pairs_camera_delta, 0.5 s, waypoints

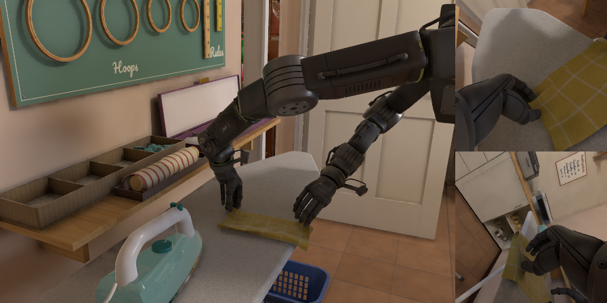R 195 171 974, -52 83 19, -37 -3 -93, 18, tips 12 24 105, 18 55 105, 3 55 105, -11 56 102, -23 57 92. L 14 149 1048, -3 100 -6, -39 -7 -92, 19, tips 13 -24 104, 18 -55 105, 3 -55 105, -11 -56 102, -23 -57 92. Base. Camera 1366, 0 -95 -30

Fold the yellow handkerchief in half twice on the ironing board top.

R: position x=+10 y=-7 z=+19 grip=+2 thumb thumb_x=+1 thumb_y=-1 thumb_z=+0 index index_x=+0 index_y=+2 index_z=+0 middle middle_x=+0 middle_y=+1 middle_z=+0 ring ring_x=+0 ring_y=+1 ring_z=+0 little little_x=+0 little_y=+1 little_z=+0 | L: position x=+9 y=-8 z=+20 grip=+2 thumb thumb_x=+0 thumb_y=+1 thumb_z=+0 index index_x=+0 index_y=-1 index_z=+0 middle middle_x=+0 middle_y=-2 middle_z=+0 ring ring_x=+0 ring_y=-2 ring_z=+0 little little_x=+0 little_y=-2 little_z=+0 | base forward=+0 left=+0 turn_left=+0.0
